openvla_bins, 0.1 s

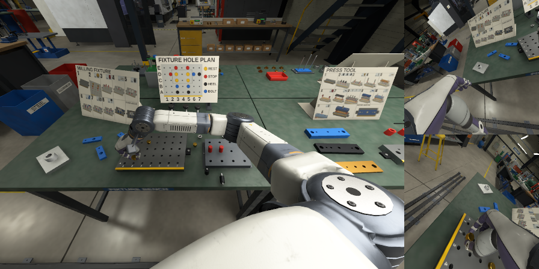R -292 97 574, 0 69 73, -100 0 0, 7, tips 15 32 124, 15 62 125, 6 45 63, -10 42 56, -22 42 51. L -579 176 220, 0 69 73, 47 64 -61, 96, tips 15 12 123, 21 -106 124, 4 -106 125, -13 -107 122, -28 -104 102. Base. Head -28 47. Camera 1417, 0 -69 -73

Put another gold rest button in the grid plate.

132 117 139 128 128 128 0 128 128 128 128 128 128 128 128 128 128 128 128 128 128 128 128 128 128 128 128 128 255 128 128 128 128 128 128 128 128 128 128 128 128 128 128 128 128 128 128 128 128
